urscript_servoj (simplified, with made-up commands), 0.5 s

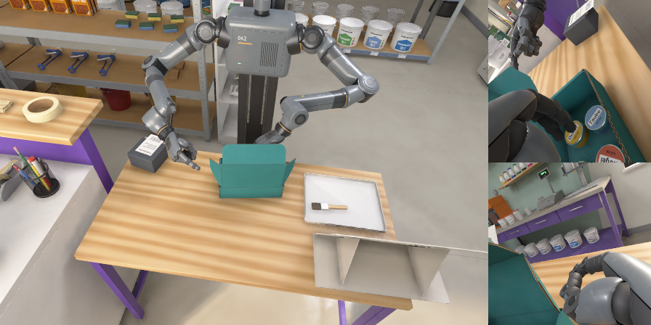R joints 13 57 -19 109 96 -38 34, 577 -164 962, -9 88 -47, 100 7 -6, 0, tips 35 77 94, 30 110 121, 6 41 65, -13 38 60. L joints 36 60 -50 125 59 -53 -7, 508 78 919, 18 4 -98, -33 94 -2, 61, tips 17 -8 124, 27 -85 125, 6 -86 125, -13 -40 67. Torso joints 671. Base. Camera 1311 75 1752, -68 -6 -73, -13 99 3
right: servoj([0.2320, 1.0008, -0.3398, 1.8988, 1.6741, -0.6699, 0.5858])
right: rq_move(255)
right: set_thumb([0.035, 0.077, 0.094])
right: set_index([0.030, 0.110, 0.121])
right: set_middle([0.006, 0.041, 0.065])
right: set_ring([-0.013, 0.038, 0.060])
left: servoj([0.6219, 1.0482, -0.8783, 2.1890, 1.0270, -0.9282, -0.1269])
left: rq_move(92)
left: set_thumb([0.017, -0.008, 0.124])
left: set_index([0.027, -0.085, 0.125])
left: set_middle([0.006, -0.086, 0.125])
left: set_ring([-0.013, -0.040, 0.067])
set_torso([0.671])
set_base([0.000, 0.000, 0.0000])

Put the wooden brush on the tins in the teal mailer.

right: servoj([0.2305, 1.0000, -0.3413, 1.8994, 1.6717, -0.6678, 0.5852])
right: set_index([0.029, 0.110, 0.121])
right: set_middle([0.006, 0.041, 0.064])
left: servoj([0.5890, 1.0813, -0.8729, 2.2259, 0.9690, -0.9200, -0.0327])
left: set_thumb([0.017, -0.007, 0.124])
left: set_middle([0.006, -0.086, 0.124])
left: set_ring([-0.013, -0.040, 0.066])
set_torso([0.673])
set_base([0.000, 0.000, 0.0003])
